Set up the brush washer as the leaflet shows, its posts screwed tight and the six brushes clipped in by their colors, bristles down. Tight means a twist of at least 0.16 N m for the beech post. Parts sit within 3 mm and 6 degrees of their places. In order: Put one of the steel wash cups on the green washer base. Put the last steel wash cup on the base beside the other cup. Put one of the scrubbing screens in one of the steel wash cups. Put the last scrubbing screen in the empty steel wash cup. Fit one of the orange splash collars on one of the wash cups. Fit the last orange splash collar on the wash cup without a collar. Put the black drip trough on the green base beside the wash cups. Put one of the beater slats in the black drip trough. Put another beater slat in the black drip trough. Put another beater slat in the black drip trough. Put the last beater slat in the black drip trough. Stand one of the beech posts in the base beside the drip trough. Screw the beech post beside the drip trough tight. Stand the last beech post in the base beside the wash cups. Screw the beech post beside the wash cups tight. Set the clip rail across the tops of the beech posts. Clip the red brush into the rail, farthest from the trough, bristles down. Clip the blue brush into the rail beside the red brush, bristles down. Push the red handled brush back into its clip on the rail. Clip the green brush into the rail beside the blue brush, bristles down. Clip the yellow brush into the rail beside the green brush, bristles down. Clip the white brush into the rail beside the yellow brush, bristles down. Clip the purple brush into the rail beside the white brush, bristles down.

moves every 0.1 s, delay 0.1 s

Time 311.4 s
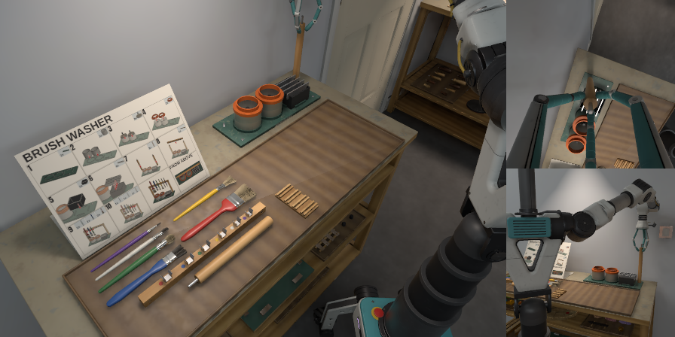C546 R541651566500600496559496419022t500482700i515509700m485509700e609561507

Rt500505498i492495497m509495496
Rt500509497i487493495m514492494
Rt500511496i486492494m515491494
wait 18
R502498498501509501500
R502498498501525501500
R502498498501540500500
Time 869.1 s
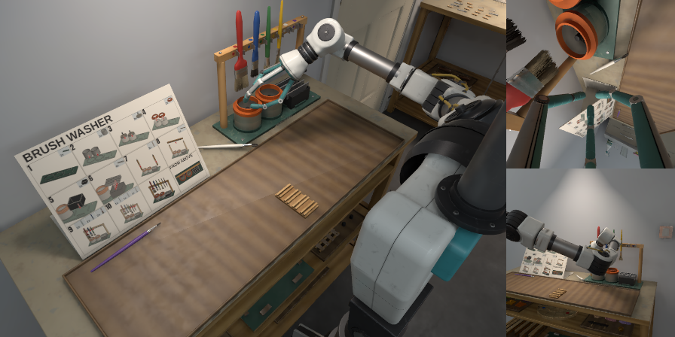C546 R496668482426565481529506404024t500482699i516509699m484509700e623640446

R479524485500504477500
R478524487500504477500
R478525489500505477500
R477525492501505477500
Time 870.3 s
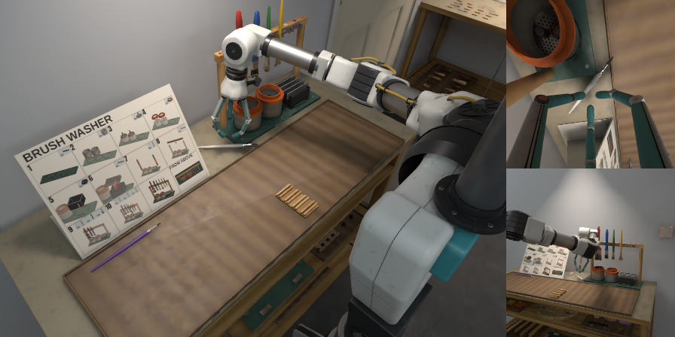C546 R480696476487599491509493401024t500482699i516509699m484509700e573633452

R490510498504505486500
R492510498503504490500
R495510498
R497507499
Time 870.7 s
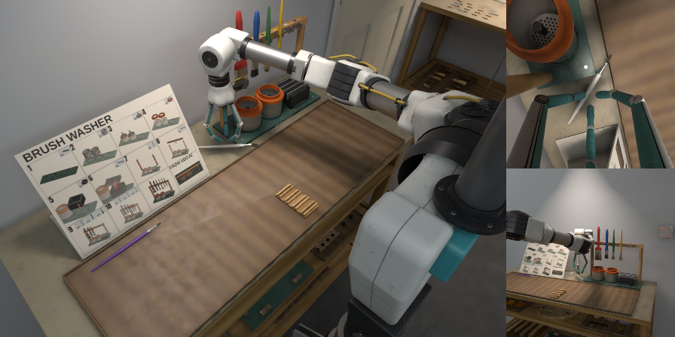C546 R477700476503600496502495400024t500482699i516509699m484509700e560630449

hold
hold
hold
R500499498
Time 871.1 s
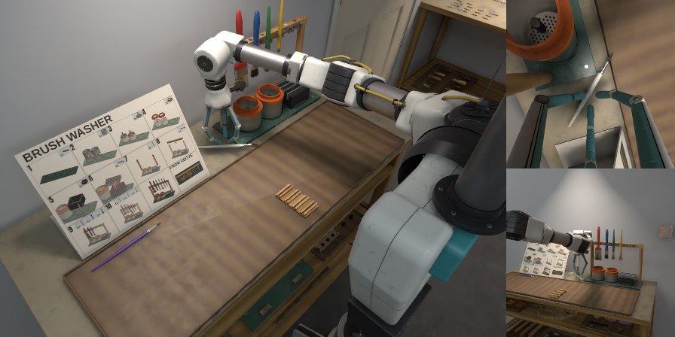C546 R477702476505600496501496400024t500482699i516509699m484509700e558630448

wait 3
R500498498
hold
hold
R500500498
R500502499
R500504499
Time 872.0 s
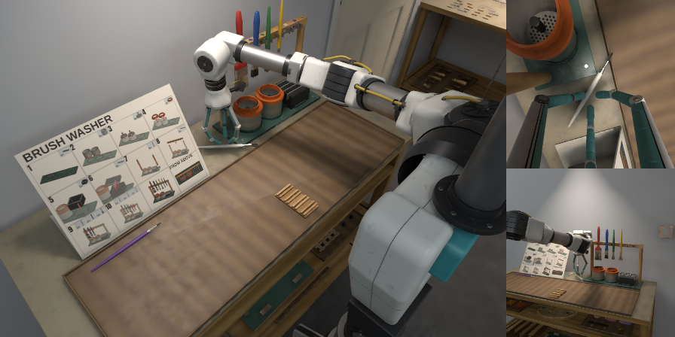C546 R477702476505600496501496400024t500482699i516509699m484509700e558630448

R501505500
R501506500
R502506500
R501506500
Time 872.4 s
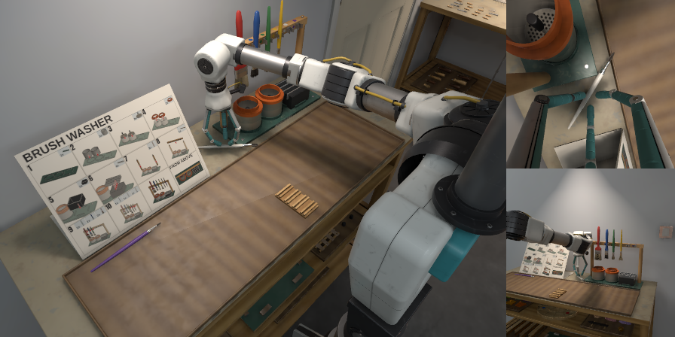C546 R477705476505600496501496400024t500482699i516509699m484509700e558631447

R501506499
R501506499
R501506498
R501506498
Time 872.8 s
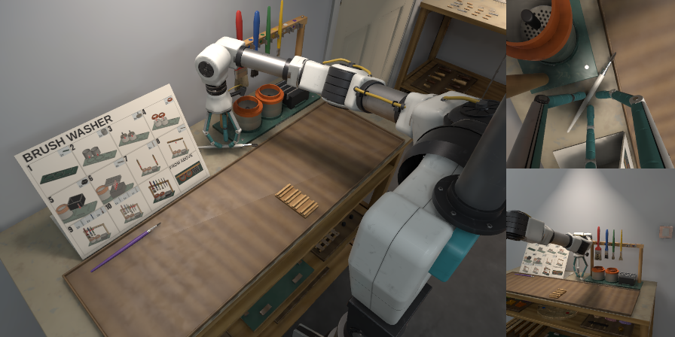C546 R477707476505600496501496400024t500482699i516509699m484509700e558632447

R501507498
R501506498
R501505499
R501503499
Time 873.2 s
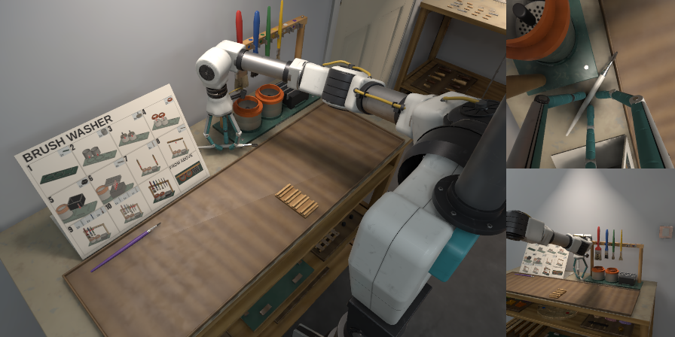C546 R477709476505600496501496400024t500482699i516509699m484509700e558633447

hold
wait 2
Rt500502500i499500500m502499500
Ri498500500m503499500
Rt500503499i496498499m504498499
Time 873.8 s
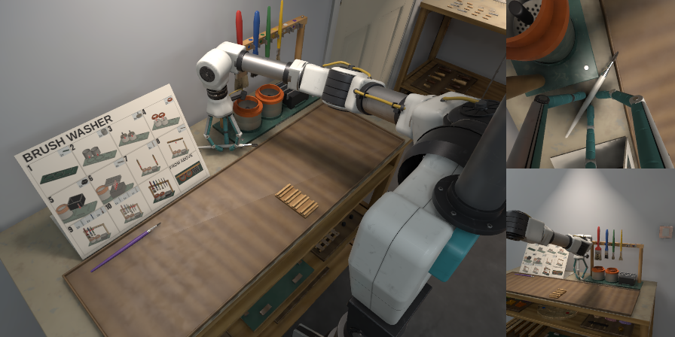C546 R477710476505600496501496400023t500482699i516509699m484509700e558633447

Rt500502500i498499500m502499500
Rt500503499i497498499m504498498
Rm503498499
Rt500503499m503498499
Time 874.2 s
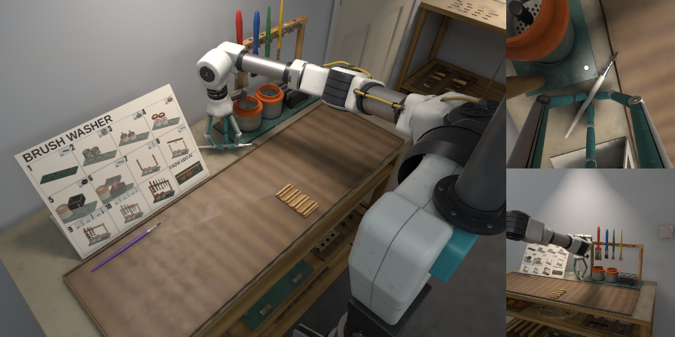C546 R477710476505600496501496400017t500485699i513508699m488507699e558633447

hold
hold
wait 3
R500496498
R500492497
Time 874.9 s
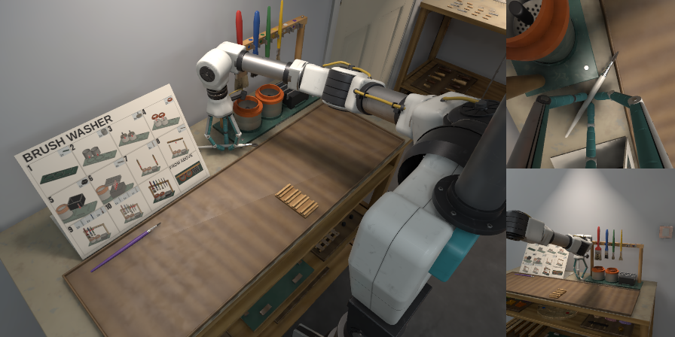C546 R477710476505600496501496400015t500486699i513508698m489507699e558633447

R501487497500499501500
R503482497500499503500
R507475498499498507500
R511468499498497511500
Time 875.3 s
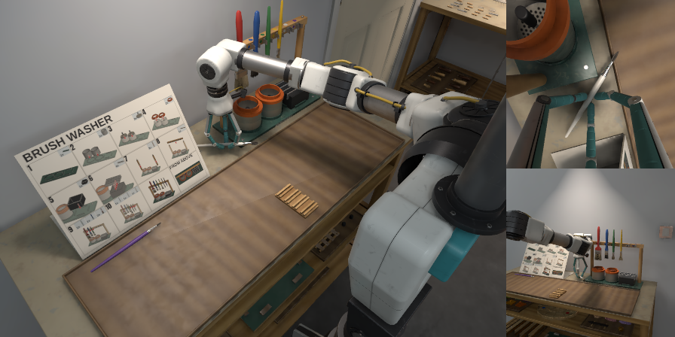C546 R477707476504600497502496400015t500486699i512508698m489507699e559633447

R515463500496495516500e548504512
R519462502495494519500
R522462503494494521500
R524463505494494522500
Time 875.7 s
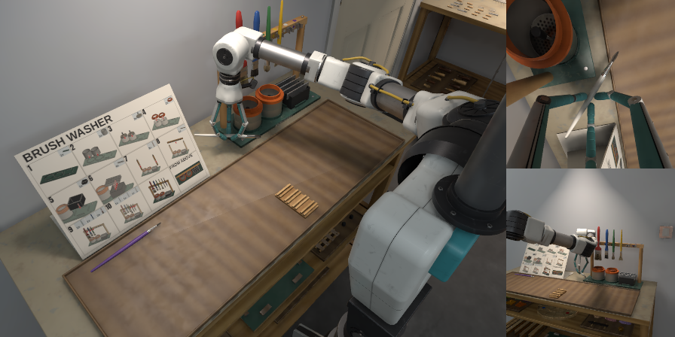C546 R480697476489599493507494400015t500486699i512508698m489507699e573633452

R526465506493495523500
R528466508494496523500
R529467510495497523500
R530467513496497523500
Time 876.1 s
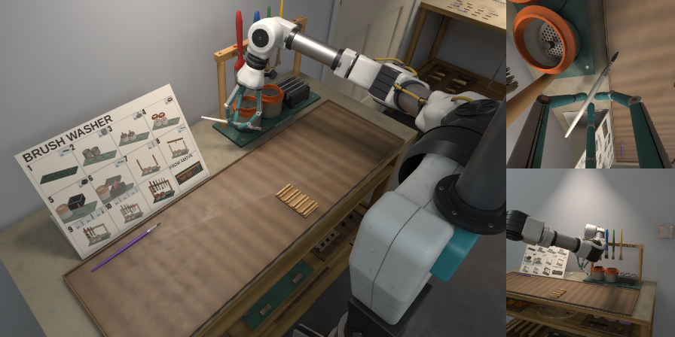C546 R487685478466593485515490402015t500486699i512508698m489507699e593635453

R532468515497498523500
R533470518498499523500
R534472521499500523500
R533474524501501523500
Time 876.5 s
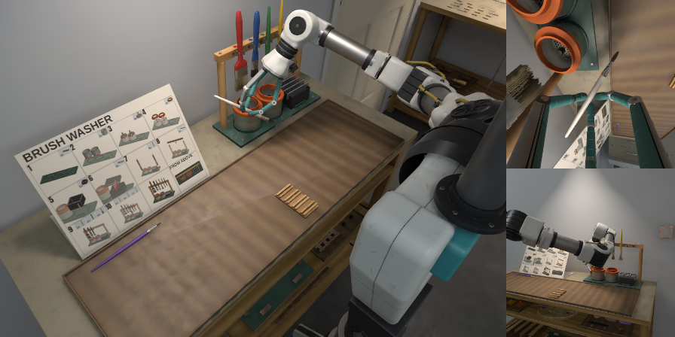C546 R496674482444581481520490402015t500486699i512508698m489507699e611636451

R532475527502502523500i499498500m500498500
R530476529503503522500
R529478533503504522500
R528480535503505522500
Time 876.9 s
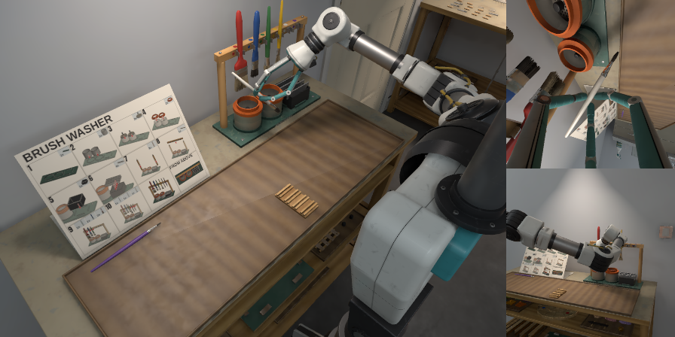C546 R505665491426565482520496402015t500486699i512507699m489507699e626637446

R526484536503506522500e514521483
R525488535503506522500
R522491532503507523500
R519495528503507523500
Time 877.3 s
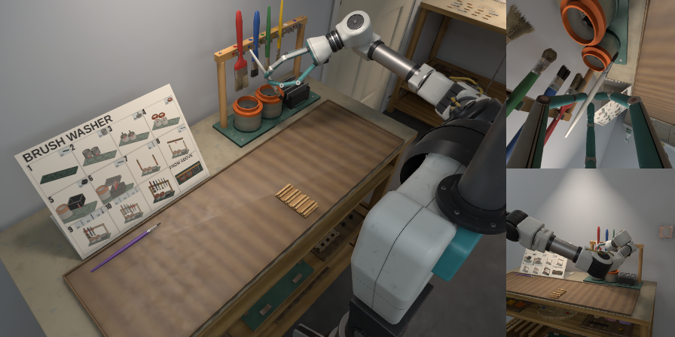C546 R513658503412545488515503401015t500486699i512507699m489507699e633642441

R516497523503508523500
R515500517503508523500
R513503511503508523500
R512504507503508523500
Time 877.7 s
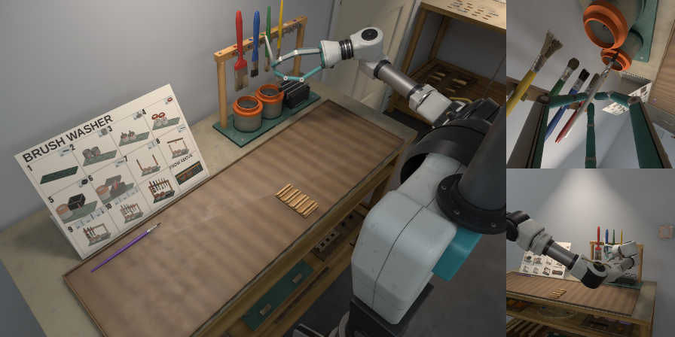C546 R519655513402522497505508401015t500486699i512507699m489507699e632653435

R509506505503508521500
R506507504503508518500
R502507504503506514500
R498506503502504509500
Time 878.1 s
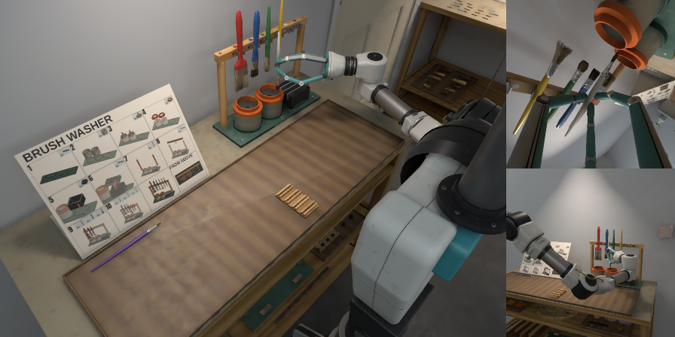C546 R522656516400498505495511401015t500486699i512507699m489507699e627666426

R497503502
R497500500501501502500
hold
hold
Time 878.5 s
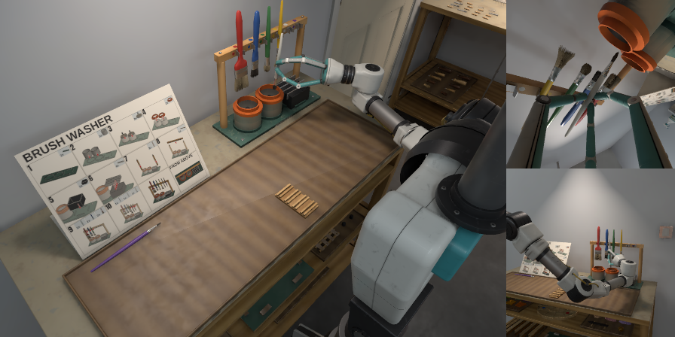C546 R522657517401490509490512401015t500486699i512507699m489507699e623670424

hold
hold
R500500499
R500502499
R500505498501500501500
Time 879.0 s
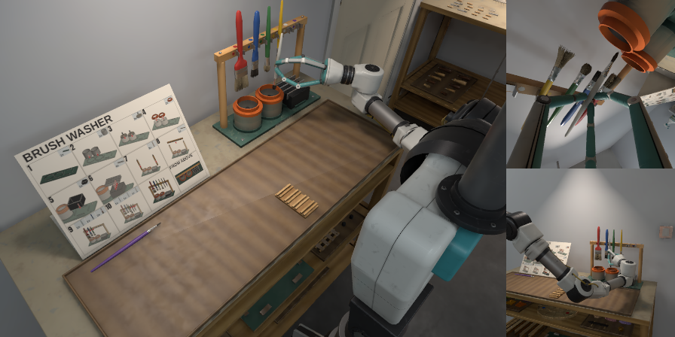C546 R522657517401490509490513401015t500486699i512507699m489507699e623670424

R500508497
R500512497502501501500
R499515497
R498518497503501501500
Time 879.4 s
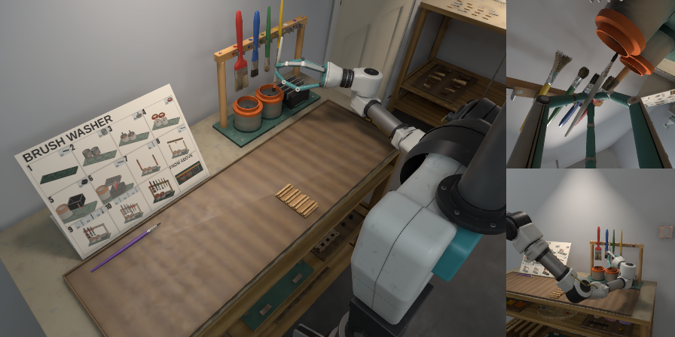C546 R522660517401489509489514402015t500486699i512507699m489507699e622671423

R497520497
R497520497503500501500
R497518497
R498516497502500500500
